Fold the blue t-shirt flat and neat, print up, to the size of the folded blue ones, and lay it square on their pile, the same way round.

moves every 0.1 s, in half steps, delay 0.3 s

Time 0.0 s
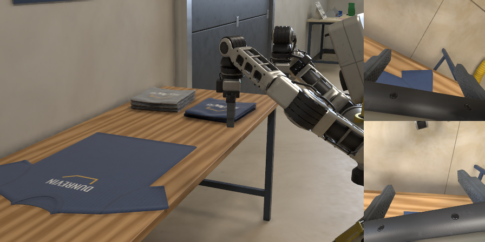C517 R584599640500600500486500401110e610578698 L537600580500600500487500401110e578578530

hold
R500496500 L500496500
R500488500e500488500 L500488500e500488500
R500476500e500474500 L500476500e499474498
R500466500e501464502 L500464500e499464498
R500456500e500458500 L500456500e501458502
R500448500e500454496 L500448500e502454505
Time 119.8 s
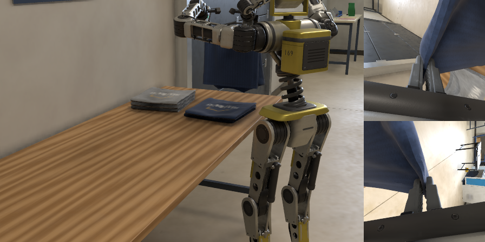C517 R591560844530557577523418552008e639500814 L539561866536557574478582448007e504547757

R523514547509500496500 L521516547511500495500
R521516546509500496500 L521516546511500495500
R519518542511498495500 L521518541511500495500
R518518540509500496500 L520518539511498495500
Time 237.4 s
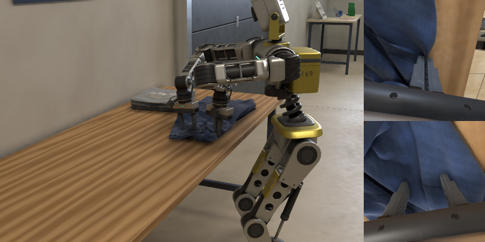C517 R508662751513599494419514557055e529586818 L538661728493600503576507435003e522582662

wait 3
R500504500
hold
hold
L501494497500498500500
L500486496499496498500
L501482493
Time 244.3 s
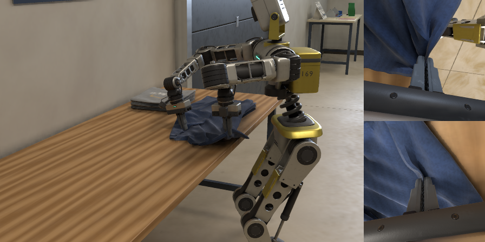C517 R503663755525596488422528557003e529588817 L548652702510599496590489458003e528578637

hold
hold
hold
hold
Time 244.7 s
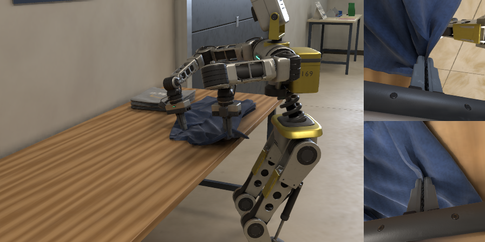C517 R503663755526596488422528557002e529588817 L548652702510599496590489458003e528578637

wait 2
R499502503
R496494502503500503500
R493486499504502505500
R491480495503504507500 L499500498500498500500
R489474496504504509500
R487472495506504508500
R484472494506504508500
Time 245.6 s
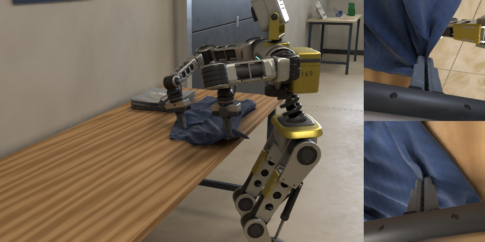C517 R502661755523597489422525558002e529587817 L548652702510599496590489458003e528578637

R481472493505504511500 L499502498500498500500
R477474493506506513500
R472478491507508510500 L502500499498498501500
R469482490506508508500 L501500497498498501500
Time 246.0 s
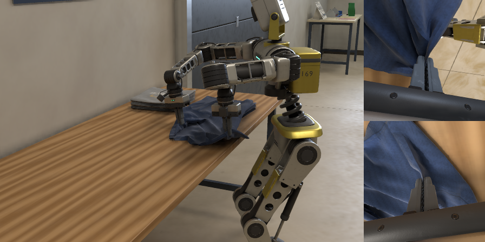C517 R499655754517598493423518561002e528584817 L548652702510599496590489459003e528578637

R464484488504510509500 L499500498500498500500
R461484487504510509500 L499500498500498500500
R458484484504510509500 L502500499500498500500
R453486484504510509500 L501500497500498500500
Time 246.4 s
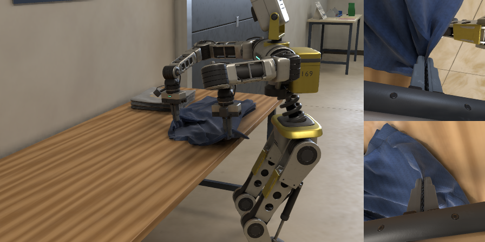C517 R492651752509600496425509566002e526581814 L548653702509599495591489460003e528578637

R451488485506512508500 L499500498500498500500
R451492485506512508500 L499500498500496500500
R452494486504510509500
R455498487504510509500
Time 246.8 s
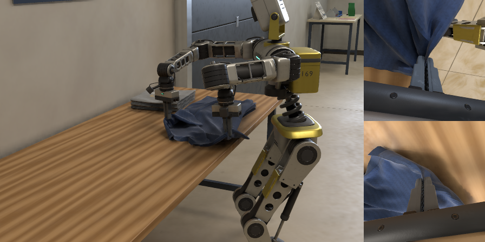C517 R484648749503600498430504571002e523579808 L548653702509599496592490461003e529578636

R456502489504512509500 L502502499498498501500
R458506490502512510500 L501502497
R462508493501512508500 L501500497500498500500
R464510494501512506500 L499500498
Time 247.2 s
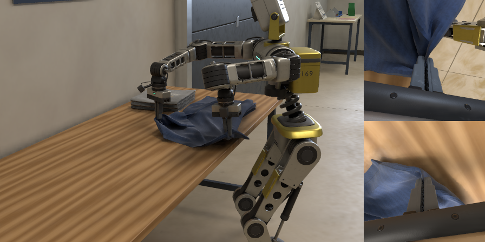C517 R473646745497600502437496577002e520579800 L548653702509599496592490463003e529578636

R466512493502510505500 L499500498500498500500
R469512494503508507500
R472512495501508506500 L500500500500498500500
R476512495501508506500 L500500500
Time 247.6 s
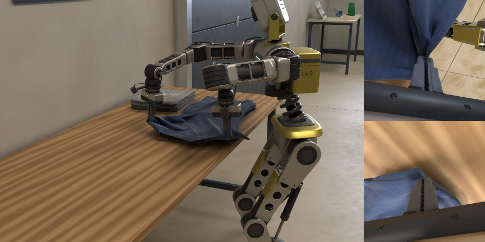C517 R465648744492600504444492583002e519580794 L548653701509599496593490464003e529578636

R479512496502506504500
R481510497502506504500
hold
hold
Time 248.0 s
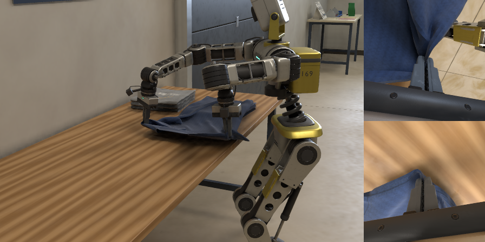C517 R459651743488599506449489585002e518582788 L548653701509599496593490465003e529578635

R498500501 L502500499
hold
hold
hold
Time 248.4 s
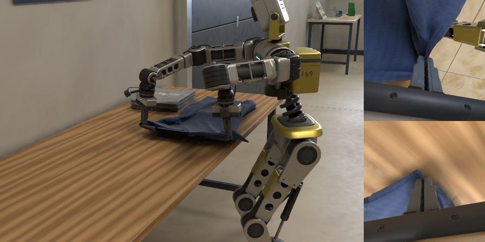C517 R457652743487599507451488586002e518583785 L548653701509599496593490465003e529578635

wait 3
R502500499500502500500 L500504500499498498500
R501502497498506501500 L500506500
R503504497499508503500 L502508499
R505504496499508503500 L502510499499498498500
R508504494498510501500 L502512499e498500505
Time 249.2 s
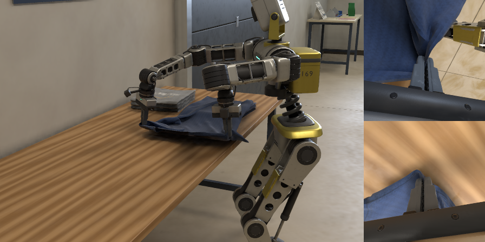C517 R457652742488599506452488587002e518583785 L548653701510599495593489466003e529578635

R511504495498510501500 L500512500497498499500
R513502494498512501500 L500512500497498499500
R516500493498514501500 L500510500499496498500
R519496489499514503500 L500508500499496498500
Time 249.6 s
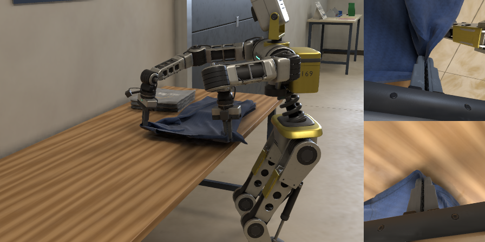C517 R459653741487599506458489590002e518583786 L548656701511599495594488467003e529579636

R523494488500514504500 L500506500498498496500
R527494488499514503500 L502504499
R529494487499516503500e500488509
R529496487499516503500e501484506
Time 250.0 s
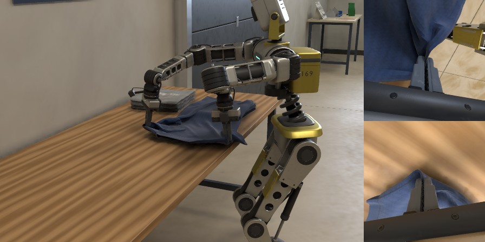C517 R462653739486599506467489594002e518583788 L548658701512599494594487469003e528580637

R529498487499514503500e500492504
R526502489499512503500
R524508489499510503500
R521508488499508503500
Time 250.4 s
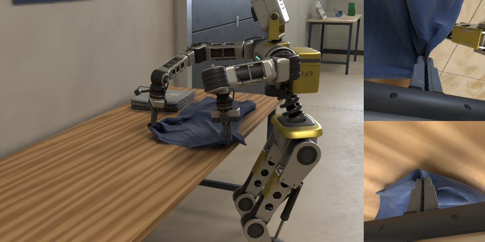C517 R469651737484598507478489597002e518580790 L548658701513599494594486469003e528581637

R522514490499508503500
R520516491501508502500
R519516494501508502500
R516516493499506503500
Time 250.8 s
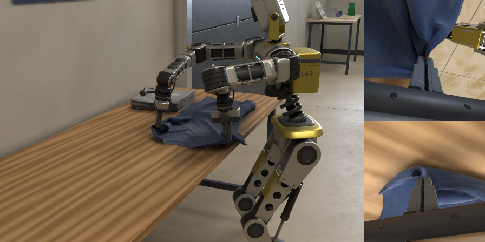C517 R473653735482598508484489598002e518580791 L548658701513599494594486469003e528581637

R515516493498506501500
R511516495500506500500
R509512496
R505506498
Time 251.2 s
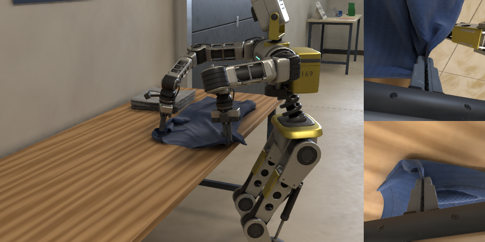C517 R478657733481598509490490599002e518582790 L548658701513599494594486469003e528581637

hold
hold
hold
hold
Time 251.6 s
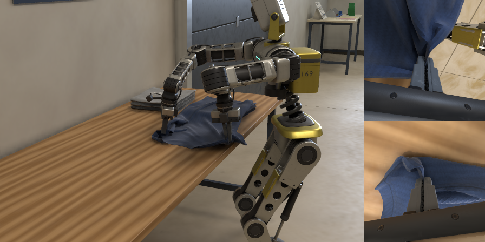C517 R479659732481598509492489599002e518583790 L548658701513599494594486469003e528581637

hold
R500504500498502501515
R500506500498502501526
R500504500500500500500
R501498497502500499507
R503488497
R502480499500500500505
R503476501500496500500
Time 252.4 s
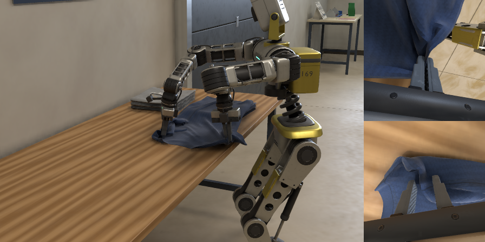C517 R479660732481598509493490599028e518584790 L548658701513599494594486469003e528581637

R504474500499494498500
R505468502498492495500
R506464504499488492508
R511460504499484494500
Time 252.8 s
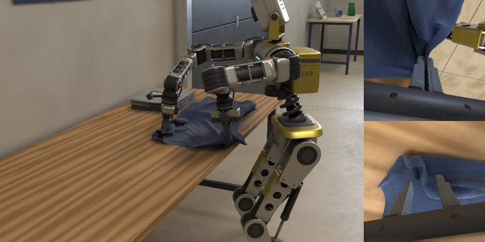C517 R480656732481598509492489599040e518582790 L548658701513599494594486469003e528581637

R515458504499480492500
R518456510499476492500
R519454513499472492500
R523456518500470489500
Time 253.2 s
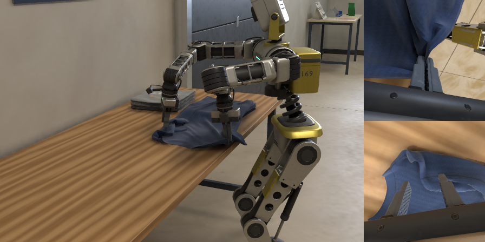C517 R481648732485599506483491598048e518578793 L548658701513599494594486469003e528581637

R529458520500470489500
R530460522498472490500
R529464524499474492500
R529470524499476492500
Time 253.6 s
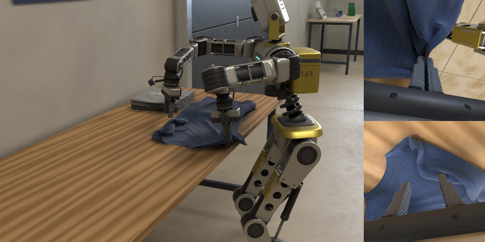C517 R486639735490599503463494593048e520573799 L548658701513599494594486469003e528581637

R528474523499478494500
R524480520499482494500
R518486516499488494500
R511492510500494496500
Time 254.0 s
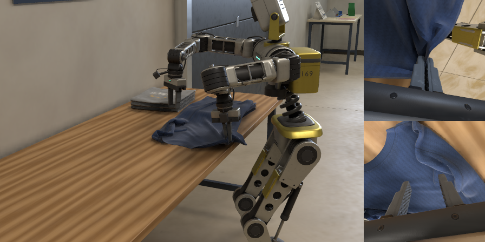C517 R491631739495600500447497584048e522570806 L548658701513599494594486469003e528581637

hold
hold
R497500499500500500500
hold
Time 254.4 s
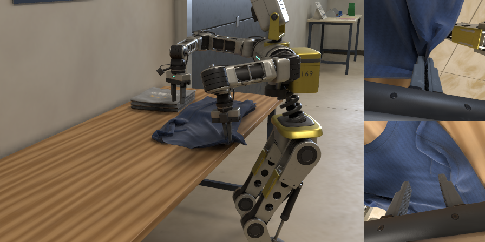C517 R496627743500600499437500577048e524569810 L548658701513599494594486469003e528581637

R500502500
R504512505500496500500
R507522510499492498500
R509534516499488498500
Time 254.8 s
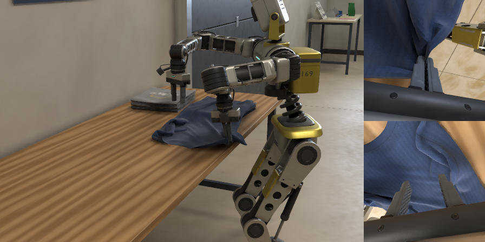C517 R496627743500600499436500577048e524569810 L548658701513599494594486469003e528581637

R513542518499484498500
R513546520498480496500e508514518
R514550522498480496500e510520522
R515552524497480497500e511524524
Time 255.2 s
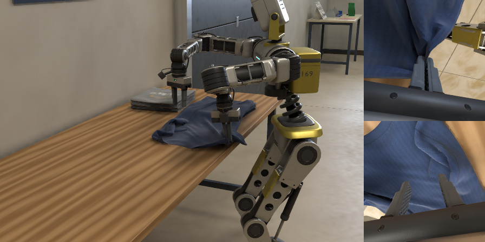C517 R498633746501600499431501573048e525571812 L548658701513599494594486469003e528581637

R515552524497480497500
R514546522498482496500
R513542518499484498500
R509536516499486498500
